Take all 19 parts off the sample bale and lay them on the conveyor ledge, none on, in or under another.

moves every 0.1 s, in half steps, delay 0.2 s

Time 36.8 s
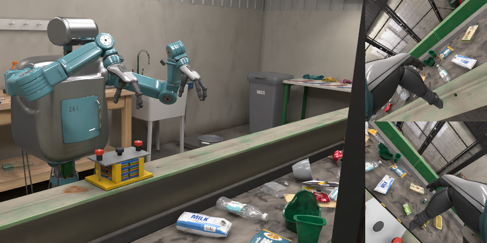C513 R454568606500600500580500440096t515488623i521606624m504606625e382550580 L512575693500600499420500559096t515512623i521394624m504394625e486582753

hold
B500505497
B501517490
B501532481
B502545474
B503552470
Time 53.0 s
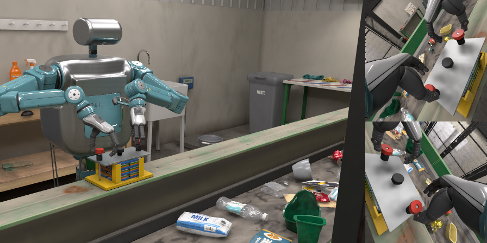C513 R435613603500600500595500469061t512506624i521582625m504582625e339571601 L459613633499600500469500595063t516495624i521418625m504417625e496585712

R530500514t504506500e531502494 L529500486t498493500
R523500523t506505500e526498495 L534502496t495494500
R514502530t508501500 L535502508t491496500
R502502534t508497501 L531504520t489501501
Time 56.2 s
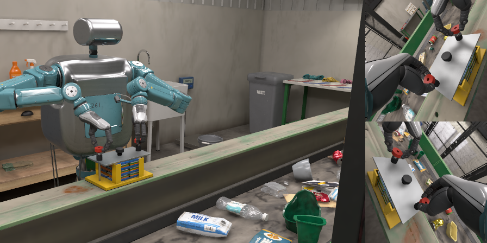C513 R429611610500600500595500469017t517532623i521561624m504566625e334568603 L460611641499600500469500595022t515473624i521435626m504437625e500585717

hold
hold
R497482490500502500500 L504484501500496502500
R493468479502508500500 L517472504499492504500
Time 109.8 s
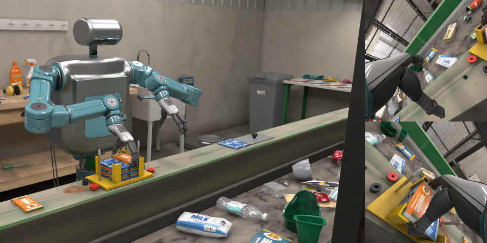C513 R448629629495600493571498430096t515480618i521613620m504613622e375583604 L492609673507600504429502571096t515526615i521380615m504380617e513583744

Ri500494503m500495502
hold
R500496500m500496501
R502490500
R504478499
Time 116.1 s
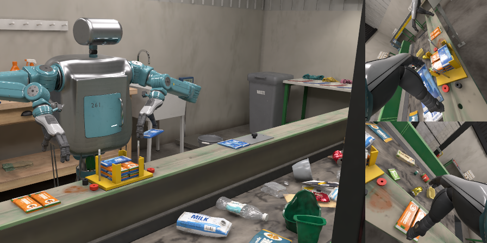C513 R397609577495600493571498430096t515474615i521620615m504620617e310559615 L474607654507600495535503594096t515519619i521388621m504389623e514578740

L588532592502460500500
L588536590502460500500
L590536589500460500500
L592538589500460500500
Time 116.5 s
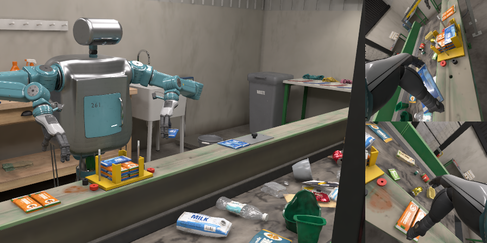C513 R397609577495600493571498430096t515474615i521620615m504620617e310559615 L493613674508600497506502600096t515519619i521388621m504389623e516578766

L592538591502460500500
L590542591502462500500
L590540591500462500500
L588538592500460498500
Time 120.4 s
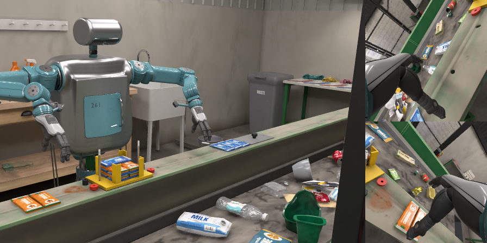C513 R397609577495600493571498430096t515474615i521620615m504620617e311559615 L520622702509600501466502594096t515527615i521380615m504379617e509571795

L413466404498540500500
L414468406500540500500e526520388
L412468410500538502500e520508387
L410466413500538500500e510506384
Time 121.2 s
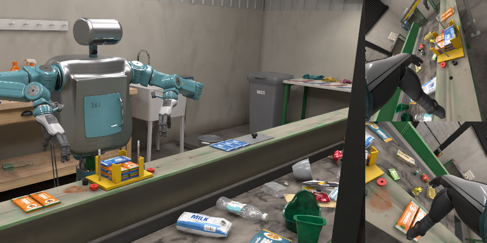C513 R397609577495600493571498430096t515474615i521620615m504620617e311559615 L482608663508600497522501597096t515527615i521380615m504379617e515578747

L403494416498538502500
L402498414498538502500
L402502412500538500500
L407506415500536500500
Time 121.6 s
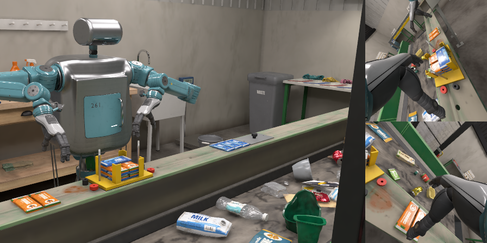C513 R397609577495600493571498430096t515474615i521620615m504620617e311559615 L461606645506600495549502587096t515527615i521380615m504379617e507578723

L425524433498530500500
L448546454496520501500
L473562479498510500500
L489568495
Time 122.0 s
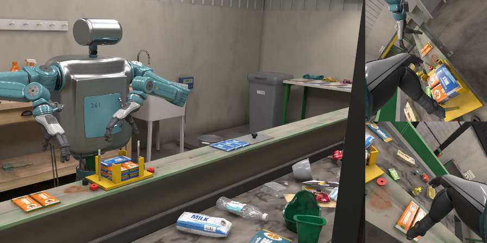C513 R397610577495600493571498430096t515474615i521620615m504620617e311559615 L443610630505600494569501573096t515527615i521380615m504379617e494579707

L496572502e498532512
L499572504
L501558504
L499542504
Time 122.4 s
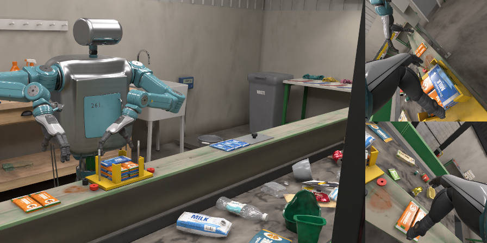C513 R397609577495600493571498430096t515474615i521620615m504620617e311559615 L440626628505600493571502571096t515527615i521380615m504379617e492586708

L498524502
L500508500
hold
hold
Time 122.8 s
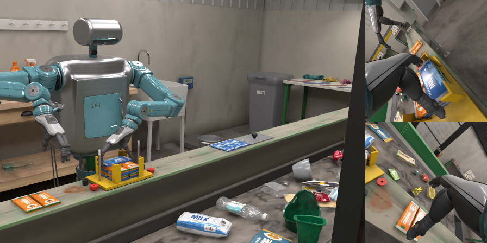C513 R397609577495600493571498430096t515474615i521620615m504620617e311559615 L440632629505600493570502571096t515527615i521380615m504379617e492589710

Lt500496503i500505504m500506504
L502498500
Li500505504m500506504
Lt500497501i500507504m500506503
Li500507504m500506503
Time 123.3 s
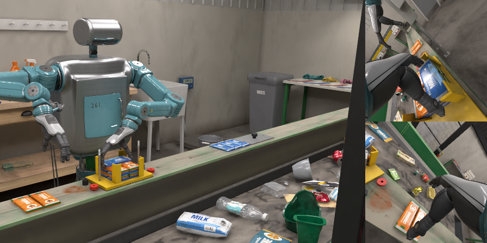C513 R397609577495600493571498430096t515474615i521620615m504620617e310559615 L440631629505600493570502571096t515523617i521384619m504385621e492589710

Lt500498501i500508504m500506503
Lt500501500i500503501m499500500
Lt500496501i500504501m500500499
Lt500492502i500505501m500500499
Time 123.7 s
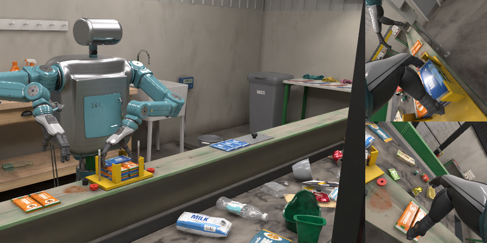C513 R397609577495600493571498430096t515474615i521620615m504620617e310559615 L440631629505600493570502571096t515523618i521389622m504390623e492589710

Lm500502500
Lt500494502i500507502m500503501
Lt500496502i500508503m500504501
hold
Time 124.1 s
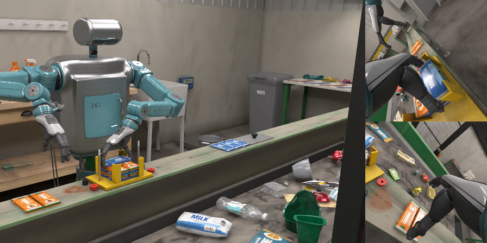C513 R397609577495600493571498430096t515474615i521620615m504620617e311559615 L441631629505600493570502571096t515519619i521389621m504389622e492589710

L500498500m500504501
L498490500
L500478500
L500462502
L502442500
L502422498
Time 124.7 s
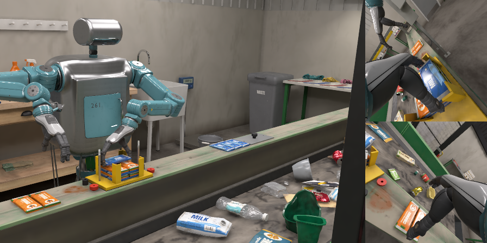C513 R397609577495600493571498430096t515474615i521620615m504620617e311559615 L440628629505600493570502571096t516519619i521389621m504389623e492587709

L508410503500498500500t498496501i500507503
L520412518500494500500
L543432537500484500500
L568462560500472500500
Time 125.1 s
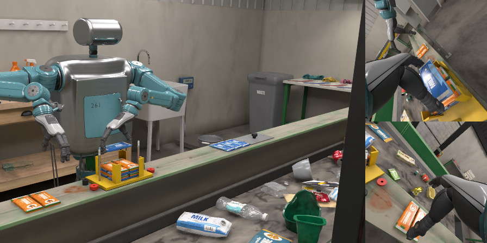C513 R397610577495600493571498430096t515474615i521620615m504620617e310559615 L442612630505600493570502572096t515519619i521389621m504389623e495578708

L586488574500462500500e563496587
L595502581502460502500e561500599
L597506580502460502500
L599508580502460500500
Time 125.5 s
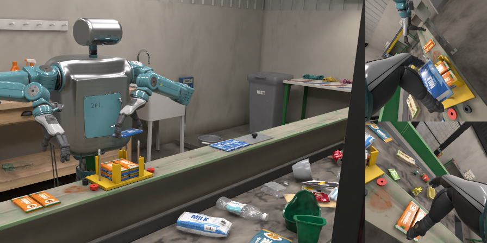C513 R397609577495600493571498430096t515474615i521620615m504620617e310559615 L457604642506600493552503585096t515519619i521389622m504389623e508577725

L597514582502460500500
L591522583500460500500
L587534586500460500500
L585542586502460500500t500497501
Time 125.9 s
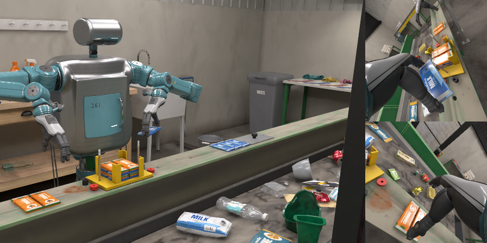C513 R397609577495600493571498430096t515474615i521620615m504620617e310559615 L477607659507600496525503597096t515519619i521389622m504389623e515578748

L583546586502460500500
L581544584502460500500
L585542584502460500500e483480603
L589542583502458500500
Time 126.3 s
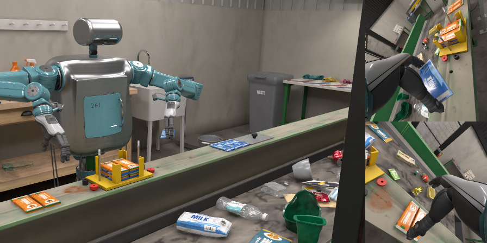C513 R397609577495600493571498430096t515474615i521620615m504620617e310559615 L498617680508600498492502600096t515520619i521389622m504389623e515579773

L587544584500458498500
L583546586500460498500
L582544588500460500500
L582540588502460500500
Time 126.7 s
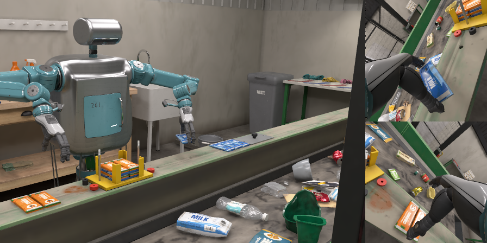C513 R397610577495600493571498430096t515474615i521620615m504620617e310559615 L516626697508600501463502593096t515520619i521389622m504389623e509574792

L581538584502460500500
L579536583500462500500
L572536576500468500500
L562538561500476498500
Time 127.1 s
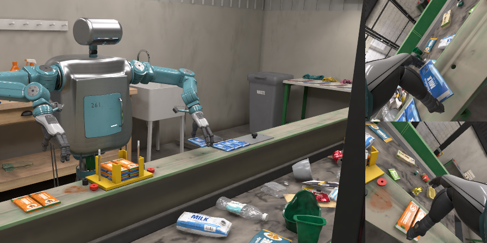C513 R397609577495600493571498430096t515474615i521620615m504620617e310559615 L531633713507600503441502580096t515520619i521389622m504389623e504568803

L548538544500484498500i499506502m500504501
L532536528
L518528518
L509518511
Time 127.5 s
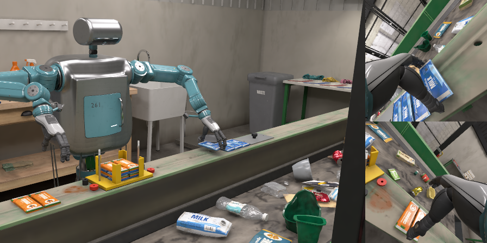C513 R397609577495600493571498430096t515474615i521620615m504620617e310559615 L544642726507600504429502570096t515520619i521389622m504390623e503566805

L505510505
hold
hold
hold
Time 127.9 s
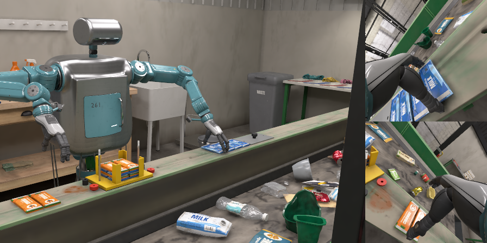C513 R397609577495600493571498430096t515474615i521620615m504620617e311559615 L545645727507600504429502570096t515520619i521389622m504390623e503567805

L500498500t500499500i500503501m500502500
Lt499500500i500501500m500500501
Lt500501499i500499499m500499499
L500498500t500501499i500498499m500498499
L500496502t500502499i500498499m500498498
L500494502t500503498i500497498m500497498
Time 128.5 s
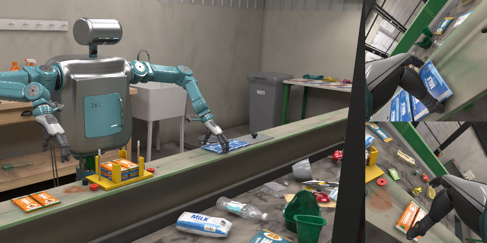C513 R397609577495600493571498430096t515474615i521620615m504620617e311559615 L545644727507600504429502570096t515521618i521388621m504388623e503567805

L500490500t504507495i500492494m500493495
L498484498t497504497i500493495
L493472493t499502499i500495497m500495497
L482460484i500499499
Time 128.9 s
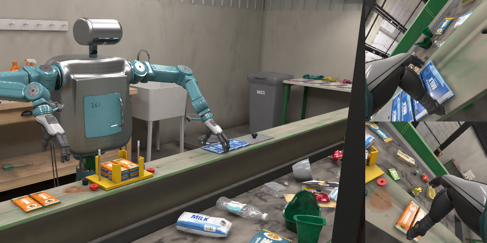C513 R397609577495600493571498430096t515474615i521620615m504620617e311559615 L545643727508600504429503570096t517526615i521383617m504383619e502566806

L463456464
L445458445
L428464424
L418470410e533546441
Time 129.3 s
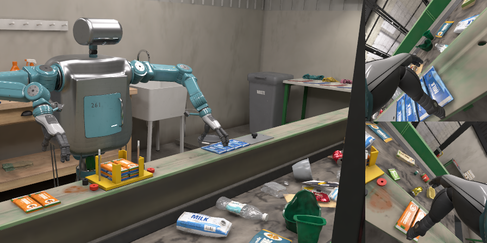C513 R397609577495600493571498430096t515474615i521620615m504620617e311559615 L540635722508600504429503570096t515527615i521380615m504380617e503566805

L411474402
L407472401
L405472401
L405472403e525554366
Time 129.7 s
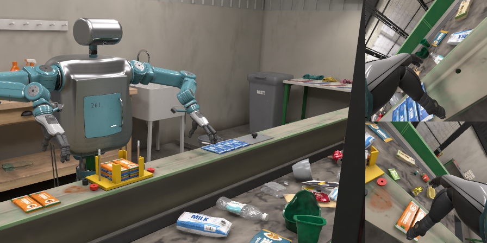C513 R397610577495600493571498430096t515474615i521620615m504620617e311559615 L522628703508600504429503570096t515527615i521380615m504380617e510577789

L405474403e514544355
L403474405e501536349
L405474405e487528346
L407474405e473516350
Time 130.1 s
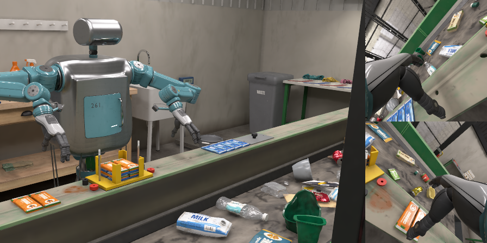C513 R397609577495600493571498430096t515474615i521620615m504620617e311559615 L502622683508600504429503570096t515527615i521380615m504380617e513587759

L409474403500502502500e468488355
L407476405e471450363
L407478405e465422369
L407478403e452410377
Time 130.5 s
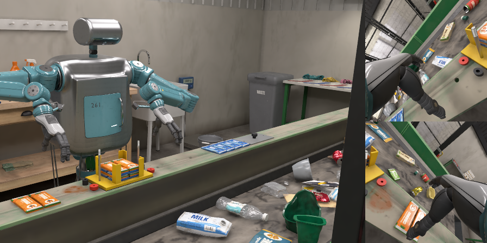C513 R397610577495600493571498430096t515474615i521620615m504620617e311559615 L482617663507600504429502570096t515527615i521380615m504380617e507585728

L407486401e437412385
L407496401e420434395
L407504405e408454409
L415512414e406480427
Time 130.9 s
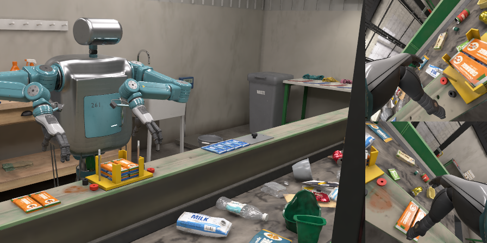C513 R397610577495600493571498430096t515474615i521620615m504620617e311559615 L460614640507600505429502570096t515527615i521380615m504380617e494568704

L442534441e430514454
L470560470e462542483
L493572489e484552498
L502572500e495562509
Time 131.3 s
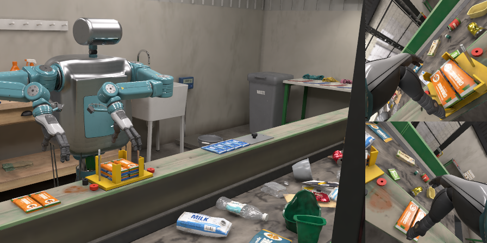C513 R397610577495600493571498430096t515474615i521620615m504620617e311559615 L447618627507600505429502570096t515527615i521380615m504380617e478569693

L505560505e497556510
L505546505500500500500e498544512
L502526502e497526506
hold
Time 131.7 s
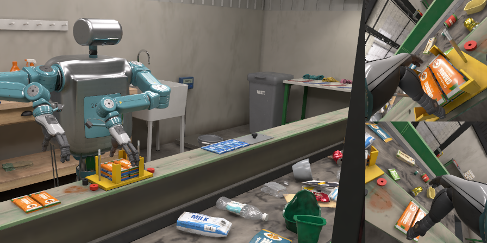C513 R397609577495600493571498430096t515474615i521620615m504620617e310559615 L447632627507600505429502571096t515527615i521380615m504380617e477579695

hold
hold
hold
L501500504t500495502i500504503m500505503
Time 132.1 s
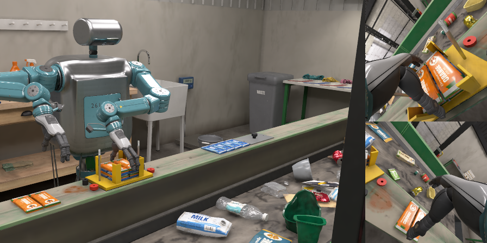C513 R397609577495600493571498430096t515474615i521620615m504620617e311559615 L447634627507600504429502571096t515527615i521380615m504380617e477581695

Lt500494503
L501500504i500504503m500505503
L500500502i500505503m500504503
Li500505503m500504503
Li500505503m500504503
